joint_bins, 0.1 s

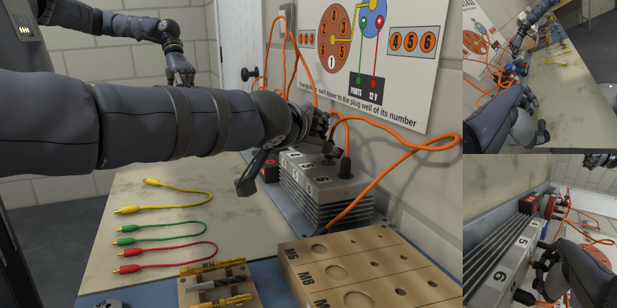R joints 41 55 -59 89 110 -15 -122, 651 -253 112, 89 0 -46, 0 100 0, 2, tips 18 35 106, 18 58 108, 6 45 63, -10 43 56, -22 42 51. L joints 57 76 -71 116 108 -56 -38, 394 243 142, -17 -6 -98, -34 94 0, 15, tips 17 -26 106, 17 -69 107, 6 -43 74, -10 -40 66, -21 -39 60. Torso joints 786. Base. Camera 372 -721 321, 18 91 -37, 98 -21 -6

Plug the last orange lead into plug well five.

127 128 129 128 128 128 127 0 128 128 128 128 128 128 128 128 128 128 128 128 128 128 128 128 128 128 128 128 128 128 40 128 128 128 128 128 128 128 128 128 128 128 128 128 128 128 128 128 128 128
